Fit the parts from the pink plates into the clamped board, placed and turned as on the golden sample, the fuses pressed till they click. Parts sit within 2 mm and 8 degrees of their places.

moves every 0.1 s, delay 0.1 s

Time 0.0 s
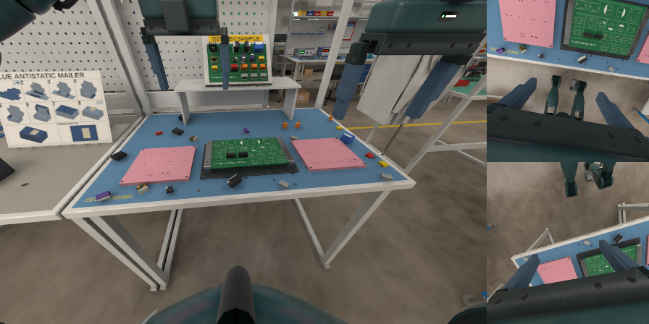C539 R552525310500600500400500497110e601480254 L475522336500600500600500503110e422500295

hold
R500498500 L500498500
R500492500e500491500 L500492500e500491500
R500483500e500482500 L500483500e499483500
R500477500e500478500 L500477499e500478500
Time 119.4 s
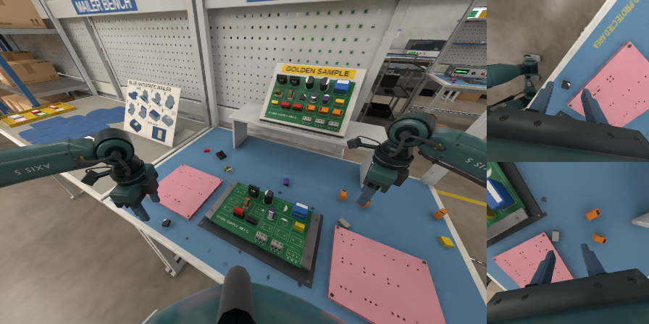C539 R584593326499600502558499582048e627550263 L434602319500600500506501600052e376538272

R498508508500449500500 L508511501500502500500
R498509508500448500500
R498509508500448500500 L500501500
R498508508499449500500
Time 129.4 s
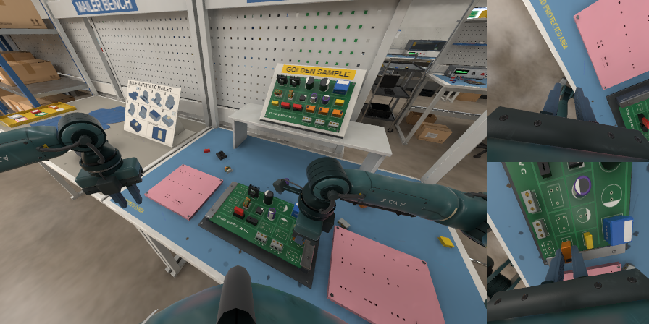C539 R535605302498600501546500589015e609563286 L421591318500600501593500538026e371536262

L499500500500500500500
hold
hold
R500500500501501501500
R499502500501502502500
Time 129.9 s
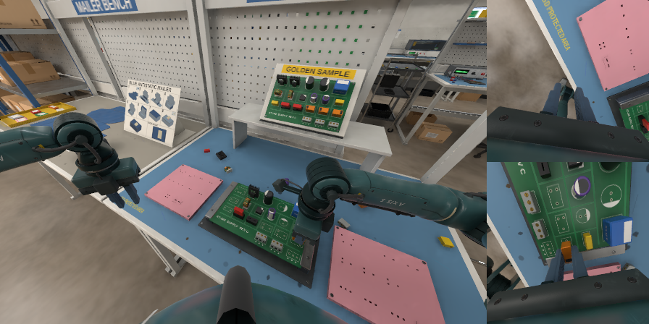C539 R535605302498600502546500589015e609563286 L421591318500600501593500538026e371536262

R499503500
R500503500
R500503500
R500505500
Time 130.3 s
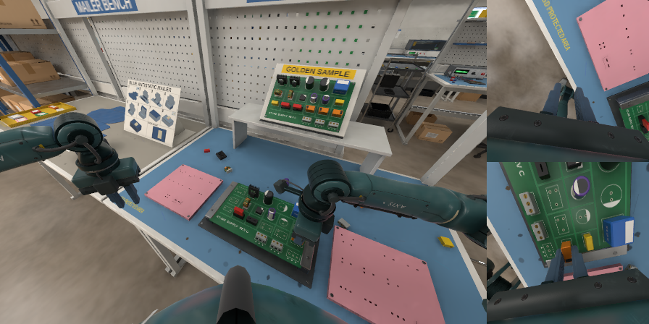C539 R535606302496600502548500588015e610563285 L421591318500600501593500538026e371536262

R500506500
R500506500
R500505500
R500504500
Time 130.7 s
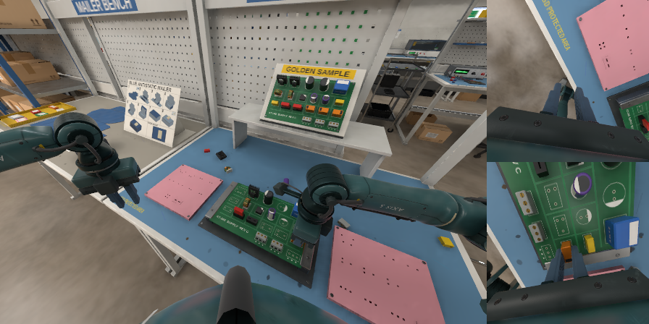C539 R535608302496600502548500588015e610564285 L421591318500600501593500538026e371536262

hold
R500500500
hold
hold
hold
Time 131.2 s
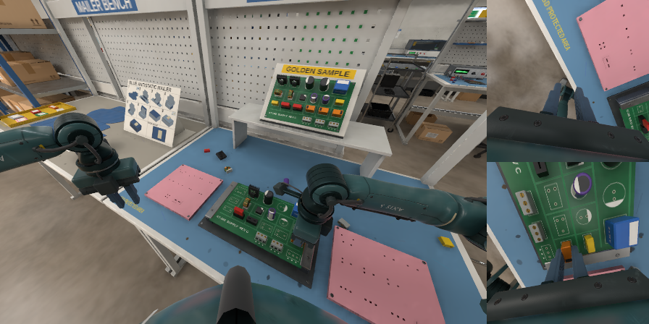C539 R535608302496600502548500588015e610564285 L421591318500600501593500538026e371536262

hold
hold
R500500500501500500515
R500500500501500500507
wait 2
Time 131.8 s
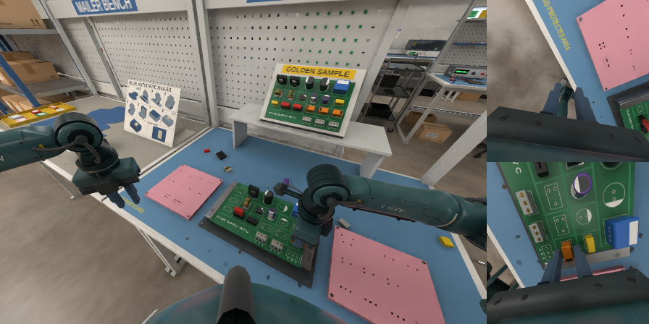C539 R535608302496600503548499588022e610564285 L421591318500600501593500538026e371536262

hold
R500499500
R500496500
R500490501500501500500
R504485502500505500526
R513483506500513499500
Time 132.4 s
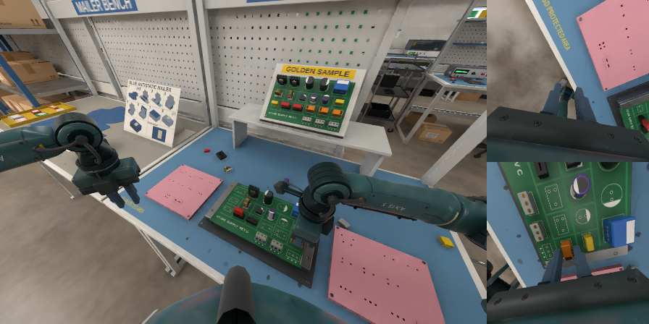C539 R535606302496600503548499587022e610563285 L421591318500600501593500538026e371536262

R524485512500524498500
R535491518501536496500
R543498522502544495500
R547501524504547496500
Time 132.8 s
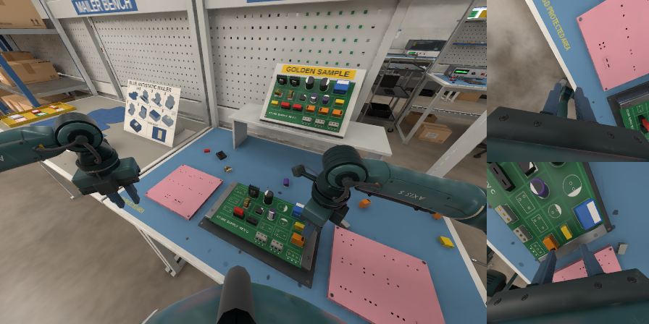C539 R545600307500600504576497565048e615559281 L421591318500600501593500538026e371536262

R548502525505548496500
R548501525506549496500
R548501525507550496500
R547501525508549496500
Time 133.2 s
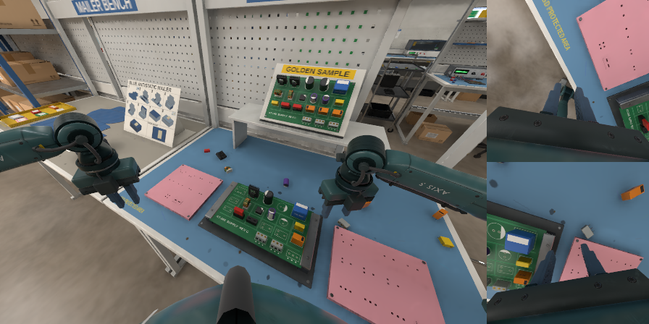C539 R566601318509599506600491497048e622556272 L421591318500600501593500538026e371536262

R547501525510548496500
R547502525511548497500
R545503523511545497500
R538505519509538498500
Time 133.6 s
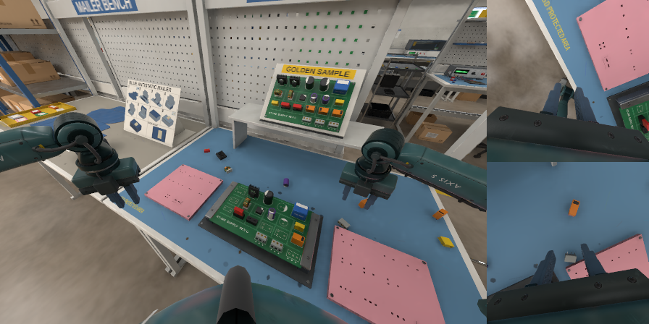C539 R586601330518598509570493429048e625555267 L421591318500600501593500538026e371536262

R528507515507527499500e501498499
R516507509505515499500
R508505504502506499500
R503503501501502499500
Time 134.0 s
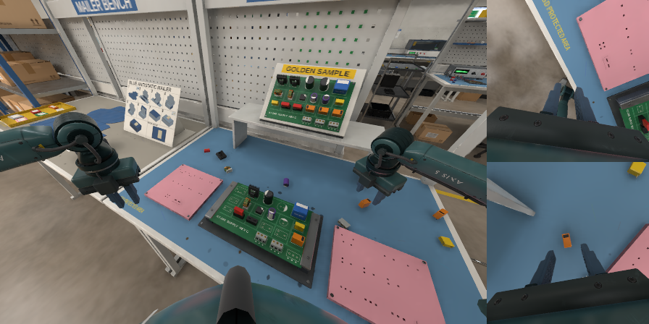C539 R599604336523597510534501406048e626554266 L421591318500600501593500538026e371536262

R500501500
hold
hold
R501504500500499501480
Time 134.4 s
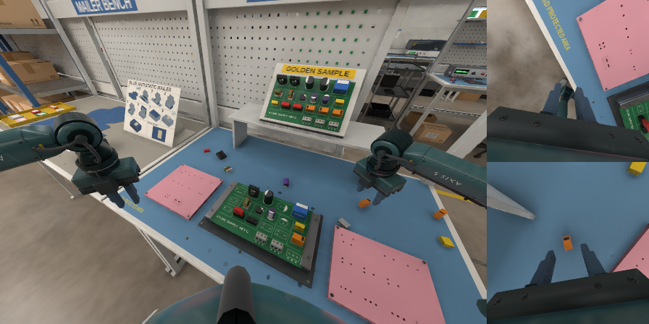C539 R600605336524596510532502405048e626554266 L421591318500600501593500538026e371536262

R502510501
R504518502501500501500
R505522502
R505518501
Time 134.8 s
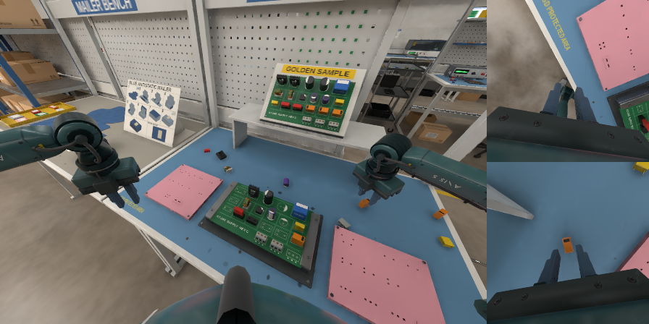C539 R601609337523597511533503406028e626555265 L421591318500600501593500538026e371536262

R503511501
R501505501
hold
hold
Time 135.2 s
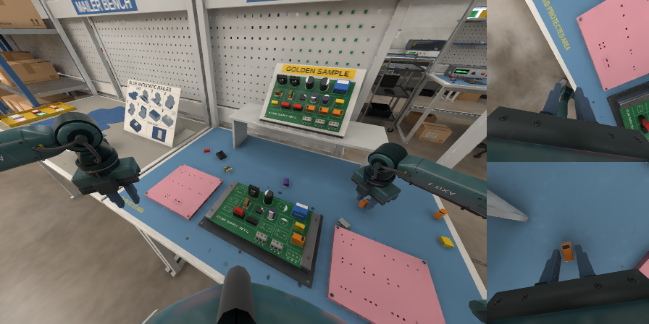C539 R603615338523597511533503405028e626556265 L421591318500600501593500538026e371536262

R500500500500500500472
hold
hold
hold
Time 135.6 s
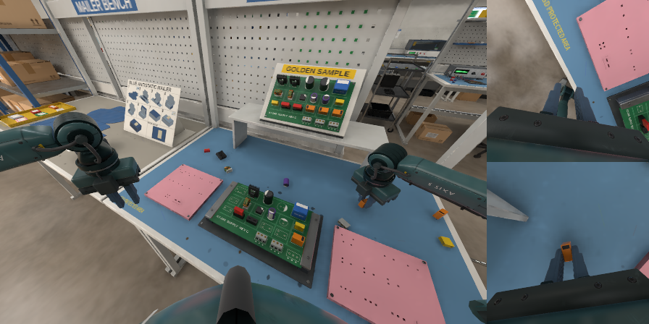C539 R603615338523597511533503405016e626556265 L421591318500600501593500538026e371536262

hold
hold
R499495500
R499488499
R498478499
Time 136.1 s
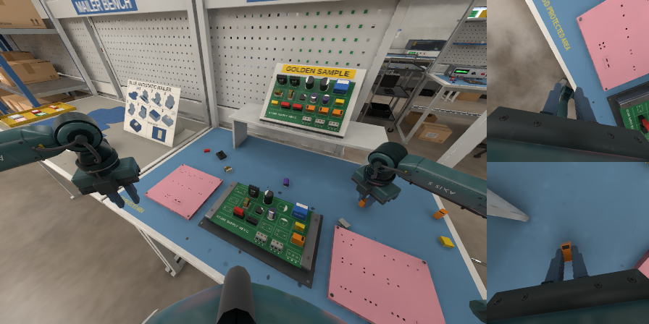C539 R602612337523597511533503405015e626556265 L421591318500600501593500538026e371536262

R496469498
R493464497500498500500
R489463496499495501500
R479470493497486502500
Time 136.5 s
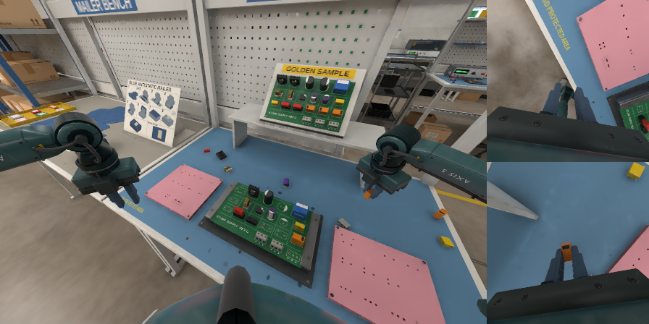C539 R600599336522597512535503406015e626553265 L421591318500600501593500538026e371536262

R467480490495476503500
R454490487494465503500
R445497486493457504500
R441500485494455505500
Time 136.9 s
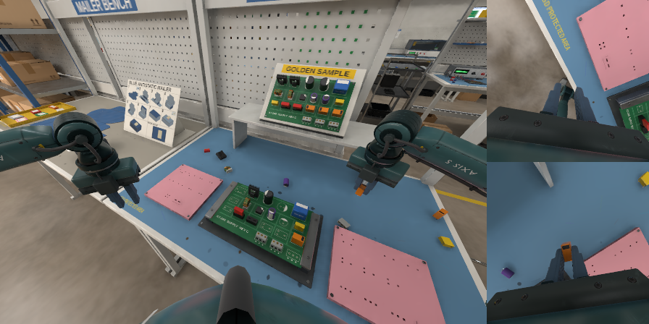C539 R583591331514598513570499429015e625552268 L421591318500600501593500538026e371536262

R440500484496454505500e490503517
R441500484498453505500
R441501484499453505500
R440501484501453505500
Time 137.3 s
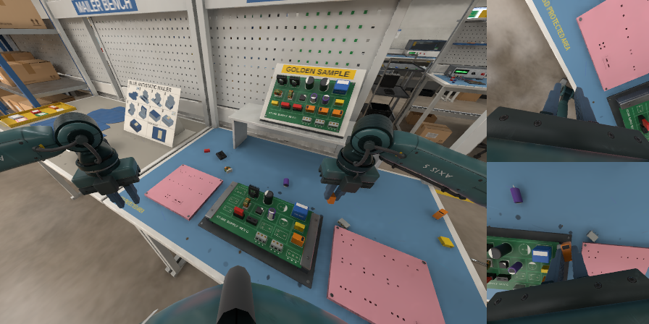C539 R557592324499599513600502493015e620554276 L421591318500600501593500538026e371536262

R440500484503453504500
R440500484505453504500
R443501485506455504500
R449505487506461504500
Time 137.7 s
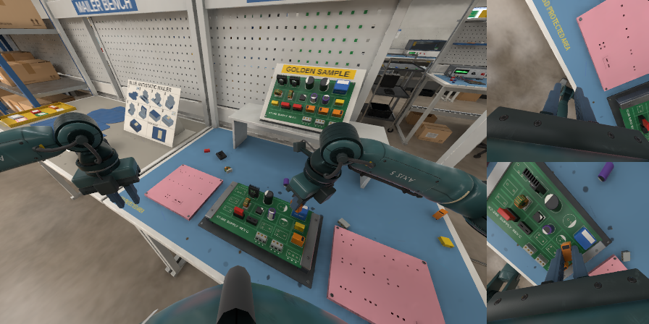C539 R531592316485598513580504560015e610559287 L421591318500600501593500538026e371536262

R459511490506469503500
R473518493504479502500
R487522496502489502500
R495520498501496501500
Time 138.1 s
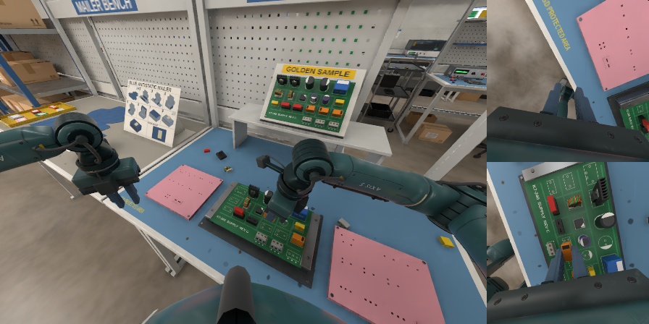C539 R515599312476596513548500588015e601565293 L421591318500600501593500538026e371536262

R499516500
R500510501
R501506500
hold
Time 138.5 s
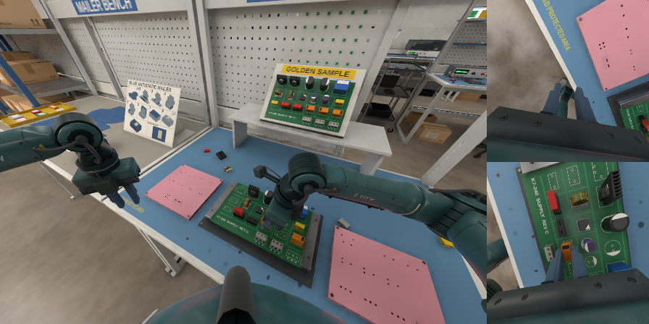C539 R515603312475596513547500588015e601567292 L421591318500600501593500538026e371536262

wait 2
R500501501
R500503501499499501500
R500505500
R500504500
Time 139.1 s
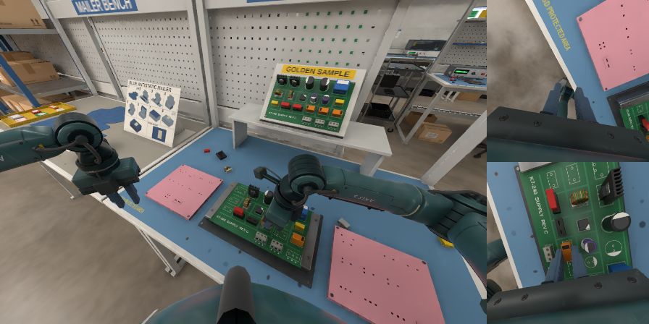C539 R515605312475596513547501588015e601568291 L421591318500600501593500538026e371536262

R500504500
R500504500
R500505500
R500506500
